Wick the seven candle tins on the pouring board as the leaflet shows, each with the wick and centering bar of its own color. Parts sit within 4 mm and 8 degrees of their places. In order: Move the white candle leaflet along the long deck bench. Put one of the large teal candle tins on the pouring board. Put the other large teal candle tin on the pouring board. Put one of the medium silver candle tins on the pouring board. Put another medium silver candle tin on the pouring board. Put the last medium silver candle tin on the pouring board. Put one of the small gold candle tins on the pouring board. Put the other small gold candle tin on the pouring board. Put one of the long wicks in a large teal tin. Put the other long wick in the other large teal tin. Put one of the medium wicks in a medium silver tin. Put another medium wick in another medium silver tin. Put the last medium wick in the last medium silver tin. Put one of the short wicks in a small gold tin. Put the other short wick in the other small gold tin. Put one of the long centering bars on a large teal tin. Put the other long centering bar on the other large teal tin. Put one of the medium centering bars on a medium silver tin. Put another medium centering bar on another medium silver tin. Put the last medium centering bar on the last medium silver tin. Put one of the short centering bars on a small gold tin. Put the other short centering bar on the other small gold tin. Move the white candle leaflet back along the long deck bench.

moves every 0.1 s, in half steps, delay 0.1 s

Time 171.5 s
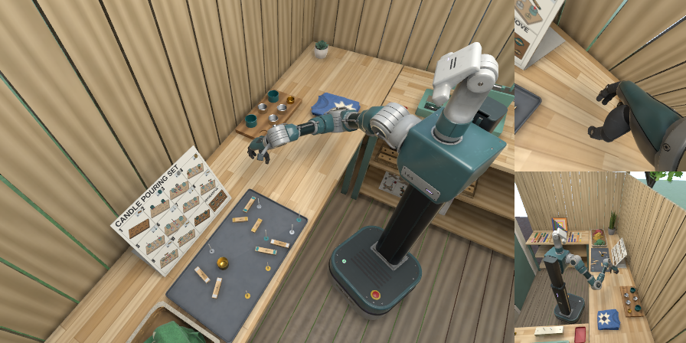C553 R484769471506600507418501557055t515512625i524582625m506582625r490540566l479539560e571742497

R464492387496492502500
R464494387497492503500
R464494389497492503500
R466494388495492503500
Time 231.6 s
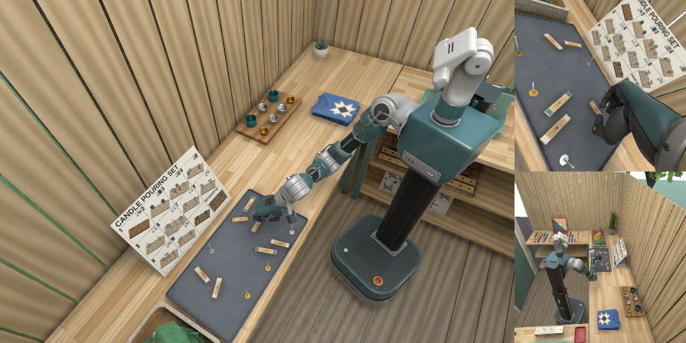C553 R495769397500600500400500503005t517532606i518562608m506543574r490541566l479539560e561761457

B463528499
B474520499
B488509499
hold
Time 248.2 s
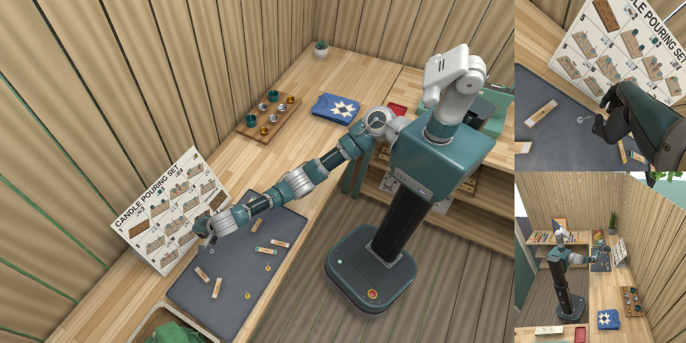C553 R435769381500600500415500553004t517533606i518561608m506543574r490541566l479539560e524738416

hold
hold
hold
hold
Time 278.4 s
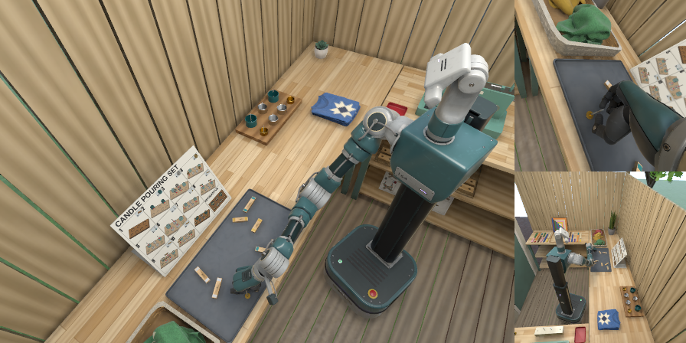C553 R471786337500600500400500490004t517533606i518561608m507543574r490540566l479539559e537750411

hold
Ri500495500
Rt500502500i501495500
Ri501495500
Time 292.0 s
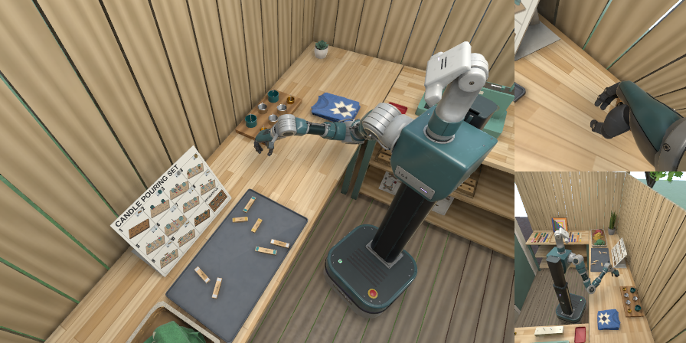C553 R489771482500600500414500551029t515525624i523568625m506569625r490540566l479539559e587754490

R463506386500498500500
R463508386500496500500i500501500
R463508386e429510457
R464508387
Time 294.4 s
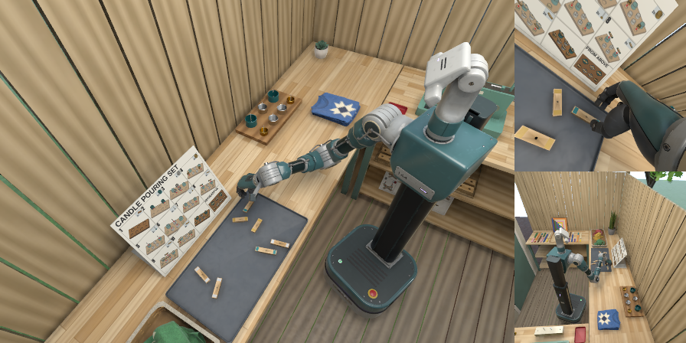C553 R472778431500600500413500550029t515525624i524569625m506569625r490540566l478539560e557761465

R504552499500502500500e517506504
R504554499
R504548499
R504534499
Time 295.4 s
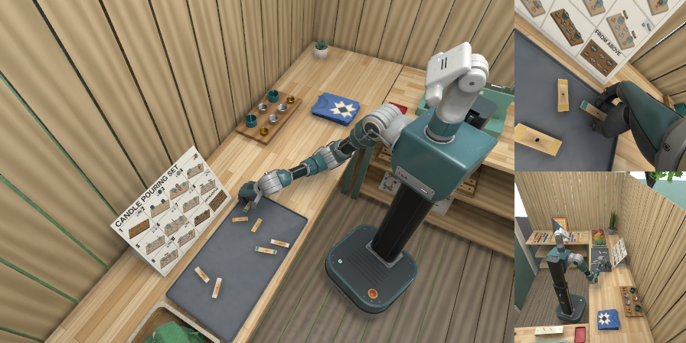C553 R472791431500600500414500550028t515525624i524568625m506568625r490540566l478539560e561763465

Rt500511500i500489500m500489500
Rt500503499i500498499m500499499r500500499l501500499
Rt500503499i500500499m500500499r500500497l501500498
Rt500506498i500498499m500498499l501500497
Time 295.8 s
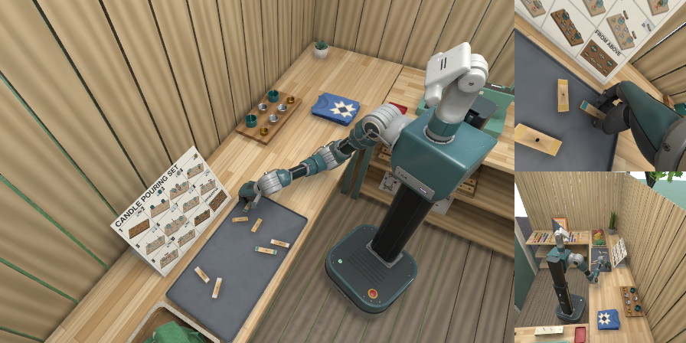C553 R472791431500600500414500550016t515531625i524561626m506561626r490540566l479539560e561763465

Rm500496500r500500497
Rt500504500i499496500l500501498
R502494499r500501498
R502482499l500501499
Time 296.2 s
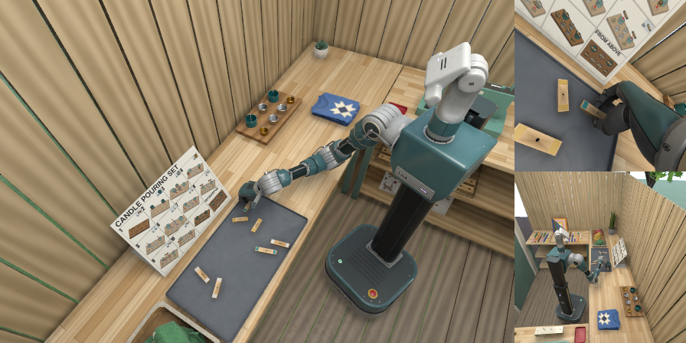C553 R472791431500600500414500550015t515532624i524561625m506561626r490540563l479539557e561763465

R502466499t501506499l500500499
R503452501
R503448501
R503464501
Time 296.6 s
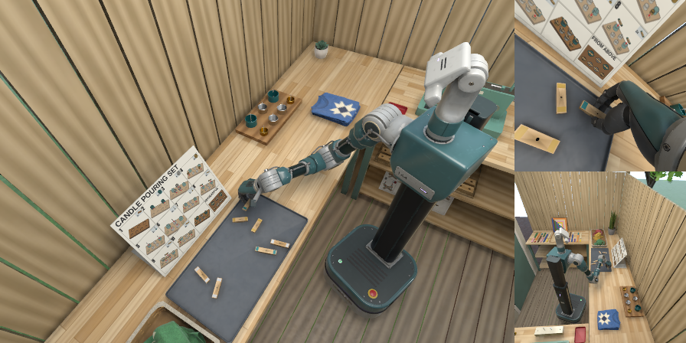C553 R472785431500600500414500550015t515531625i523561626m506561626r490541561l479540555e559762465

R504484499
hold
hold
hold
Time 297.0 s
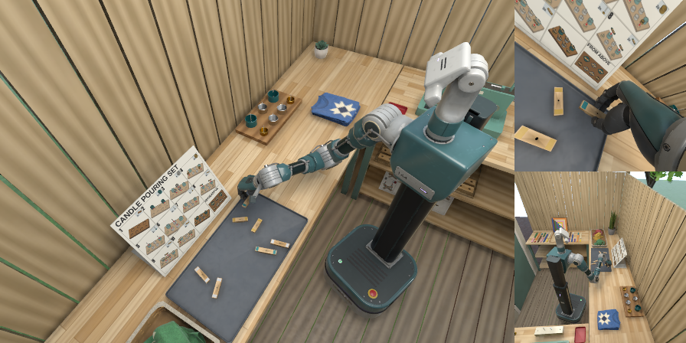C553 R472781431500600500414500550015t515531625i523561626m506561626r490541561l479540555e558761464

R502496521
R502490547
R502486581
R503482600e523480564
R503480611
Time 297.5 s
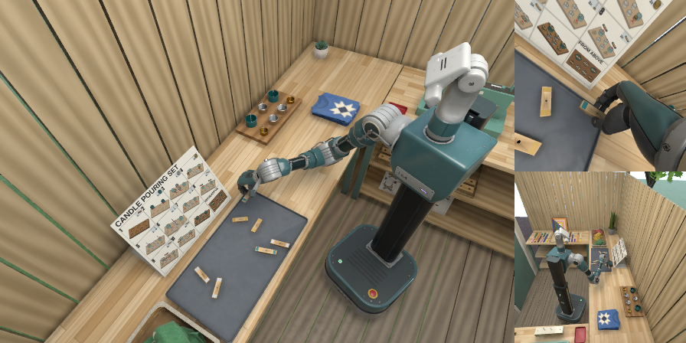C553 R472779439500600500414500550015t515531625i523561626m506561626r490541561l479540555e560760470

R502478611
R502480611
R504480613502502499500
R504480613
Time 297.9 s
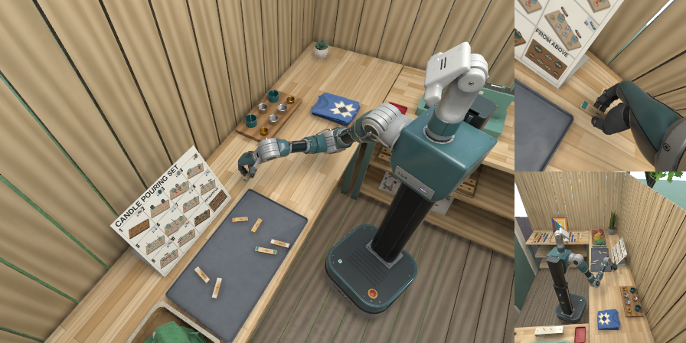C553 R472775461500600500413500550015t515532625i523561626m506561626r490541561l479540555e566756482

R502478613
R502480611
R503480611
R503480611e514474535
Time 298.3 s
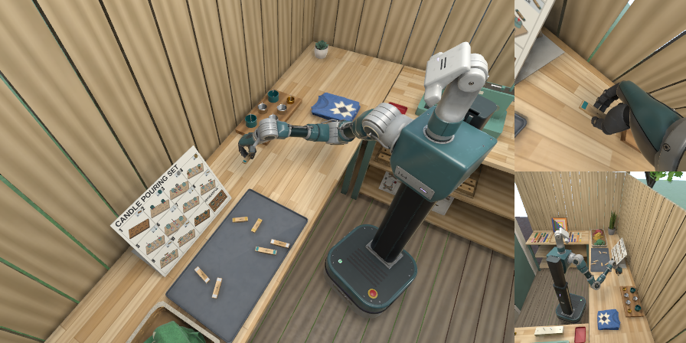C553 R472771484501600500414501551015t515532625i523561626m506561626r490541561l479540555e570752489

R503478611e509472533
R503480611e505472528
R503480611e500474526
R503480611e495472526
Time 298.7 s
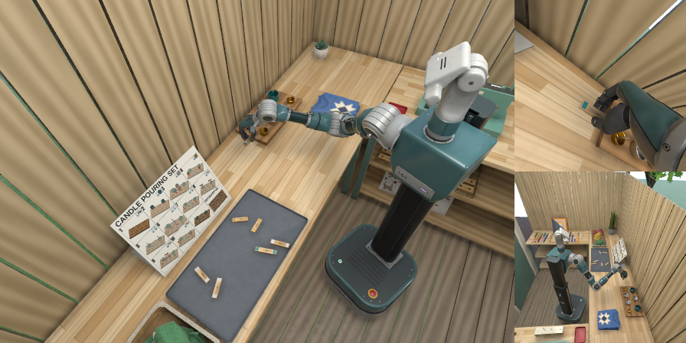C553 R472767507501600500414501550015t515532625i523561626m506561626r490541561l479540555e573747496

R501480610
R501478610503502501500
R502480607
R503484600
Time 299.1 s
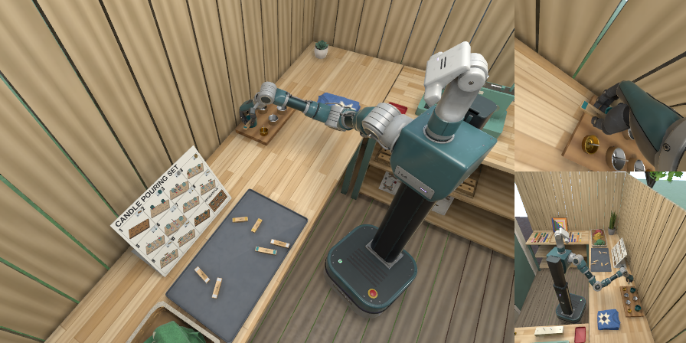C553 R472764530501600500414501551015t515532625i523561626m506561626r490541561l479540555e571741501

R503490587
R503500561
R502508536
R501508514t500505498i500498499m500497498r500501499
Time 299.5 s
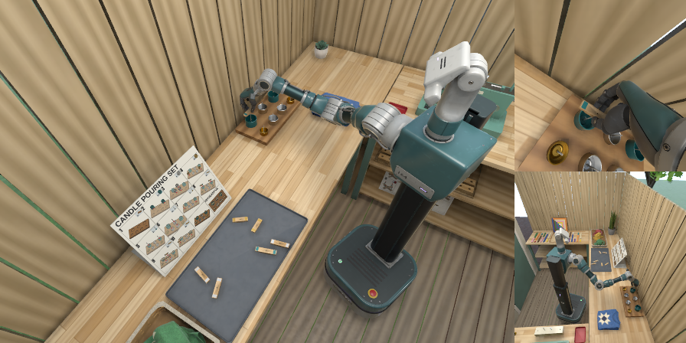C553 R473762548501600500414500551015t515532625i523561626m506561626r490541561l479540555e568735504

hold
hold
hold
hold
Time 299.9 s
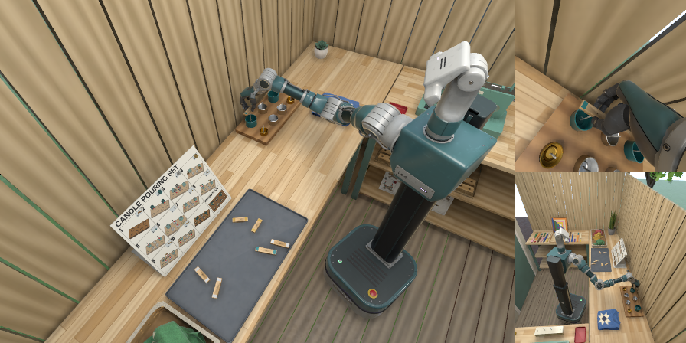C553 R473763550500600501414500551015t515531624i524561625m506561625r490542561l479540555e568735504

hold
hold
R500500496
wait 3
R503512501
R503526503498498501500
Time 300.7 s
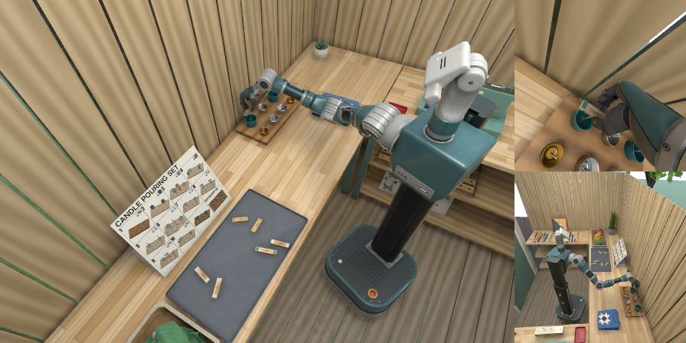C553 R472763550500600501414500551015t515531624i524561625m506561625r490542561l479540555e568735504

R503532503
R502528499498500501500
R501526497494500502500
R503526497491500506500
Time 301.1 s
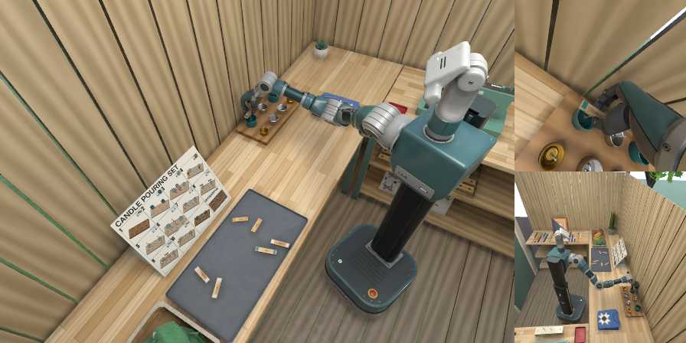C553 R473769550500600500414500551015t515531624i524561625m506561625r490542561l479540555e568737503

R501524497490500506500
R502522499491500506500
R501516497495500504500
R502512499
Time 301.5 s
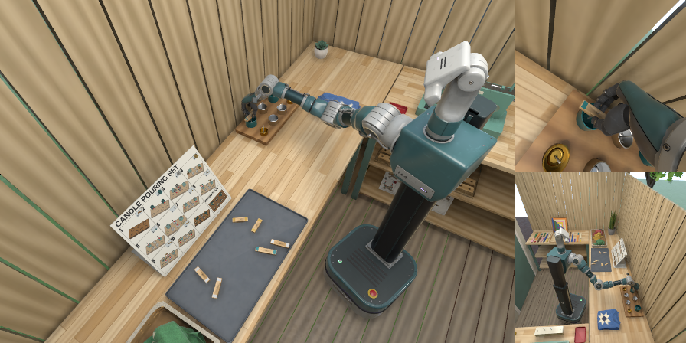C553 R472774550497600493414501550015t515531624i524561625m506561625r490542561l479540555e568738502

R503504501
R503500503504500499500
R502502499510500494500
R500504494515500490500
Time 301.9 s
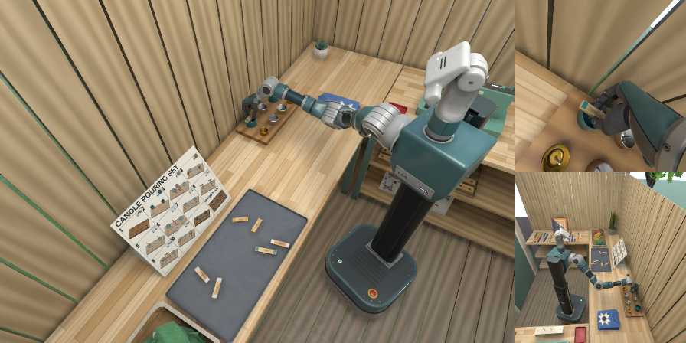C553 R473776551496600493414500551015t515531624i524561625m506561625r490542561l479540555e568739501

R497502493
hold
R501500497
hold
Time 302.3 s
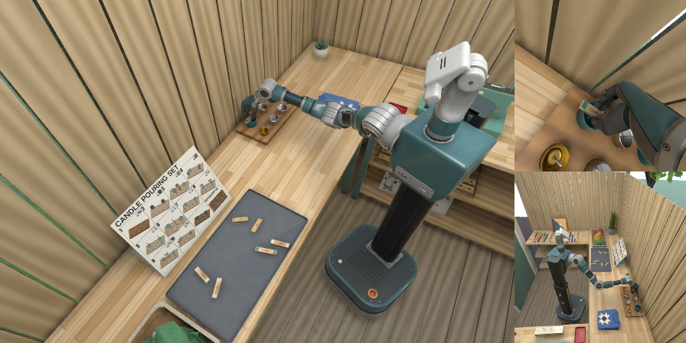C553 R472777550501600500414501551015t515531624i524561625m506561625r490542561l479540555e568739501

hold
Rt500502500i500499500m500499500
Rt500499500i500499500m500499500
Ri500501500m500501500
Rt500499500i500502500m500502500
Rt500498500i500503500m500503500
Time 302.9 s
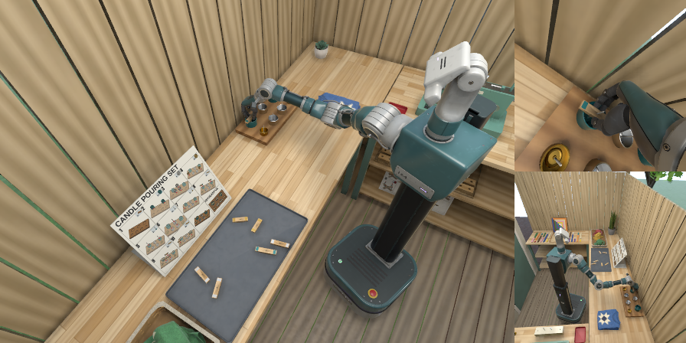C553 R473777550501600500414501551017t515530624i524562626m506561625r490542561l479540555e568739501

Rt500497500i500503500m500503500
Ri500504500m500504500r500500502l500500502
hold
Rt500499500
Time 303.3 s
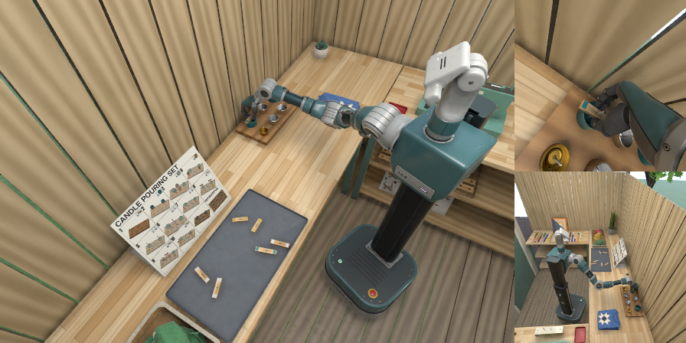C553 R473777550501600500414501551023t515527624i524565626m506565625r490542561l479540555e568739501

Rr499500502l500500502
R501484497
R501462497
R503442481t500499500i500501500m500502500r500499501
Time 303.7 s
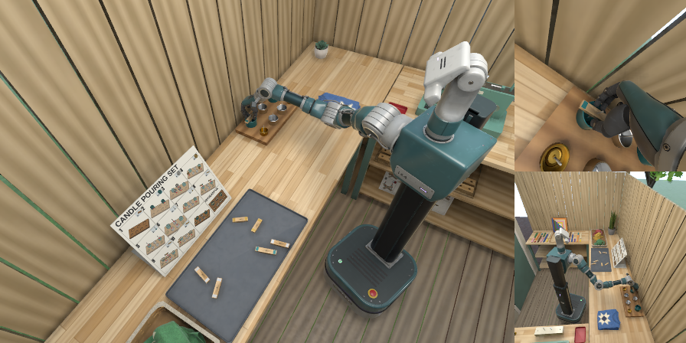C553 R473775550501600500414501551026t515527624i524567626m506567625r490542564l478540558e568739501

R505436453l501499501
R509448421502494499500m500501500r500499501e520506501
R510470397500486500500r500499501e526516496
R511490383500476500500
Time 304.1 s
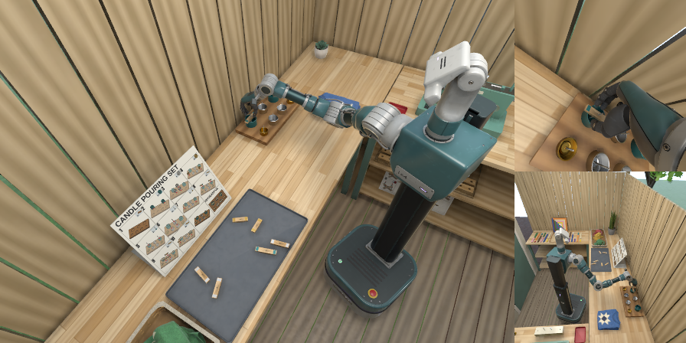C553 R474764540500600501413500549028t515526624i524568626m506568625r490540565l479539559e571738502

R511502382498466501500r500500501
R510506386497460499500
R510508390497458499500
R510508390500458500500
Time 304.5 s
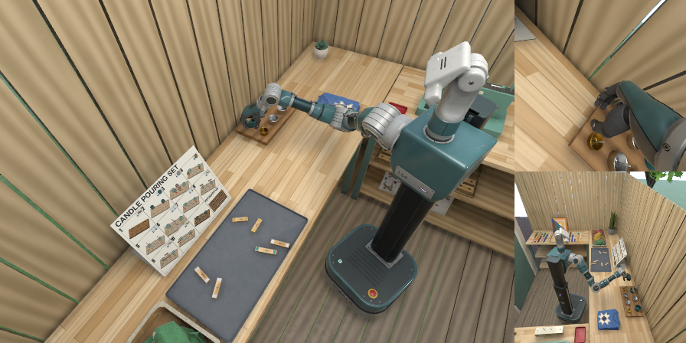C553 R476764517500600501404500527028t515526624i524568626m506568625r490540566l479539559e577743500

R510508390500458500500
R510508390498458501500
R511508392497458499500
R511508392497458499500
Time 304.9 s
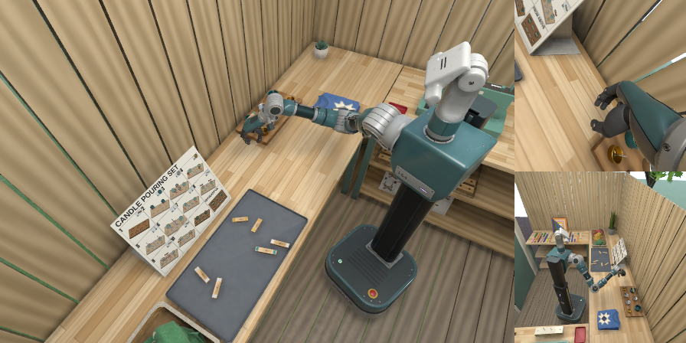C553 R478766495500600501400500498028t515526624i524568626m506568625r490540566l479539559e580746498

R510506390498456501500
R510506390498456501500
R509506393498458501500
R510506395498460501500
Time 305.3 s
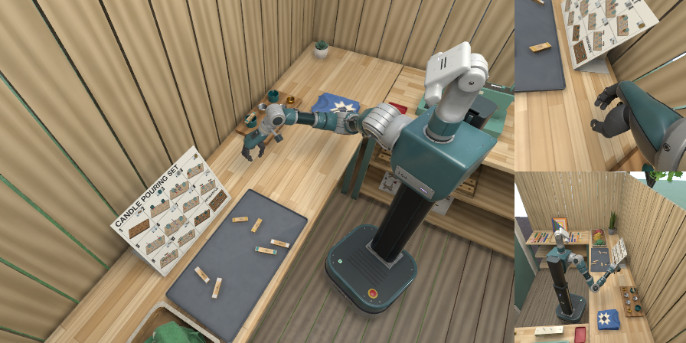C553 R480768473500600501405501469028t515526624i524568626m506568625r490540566l479539559e579747498

R511506392498458501500
R511506392498458501500
R511506392498458501500
R511506392498460501500
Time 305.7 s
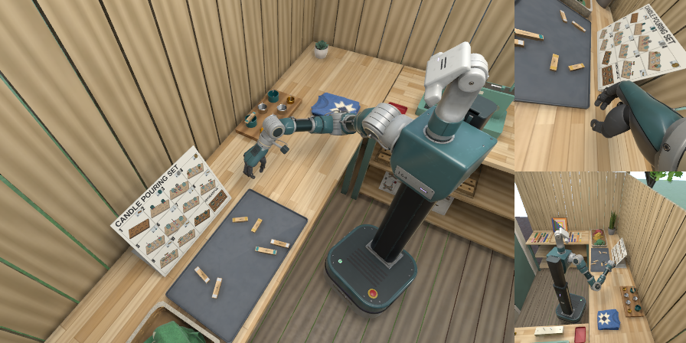C553 R482770452500600501418500443028t515526624i524568626m506568625r490540566l479539559e574746497

R511506392498458501500
R511506392498458501500
R511506394498458501500
R511506394498460501500
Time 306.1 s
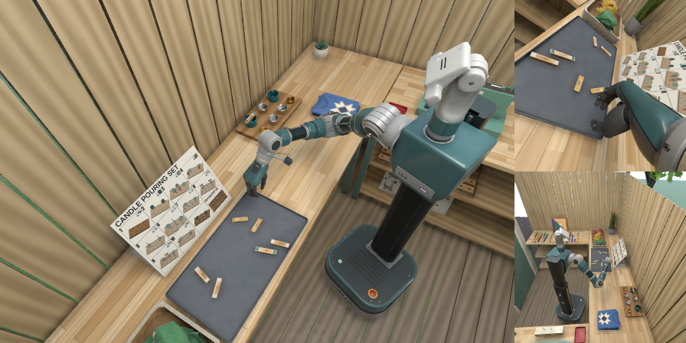C553 R484771430500600500438500422028t515526624i524568626m506568625r490540566l479539559e564745494

R513506392498460501500
R512504390498460501500
R512504385498460501500
R513506383498466501500
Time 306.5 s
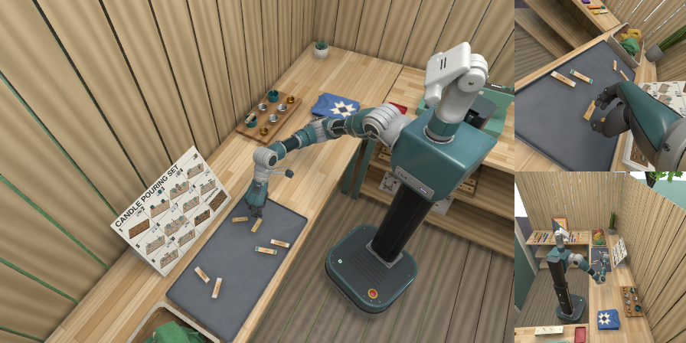C553 R486773406500600500466500406028t515526624i524568626m506568625r490540566l479539559e548745484

R514506378498474501500
R514508384498484501500
R512508396
R512512422
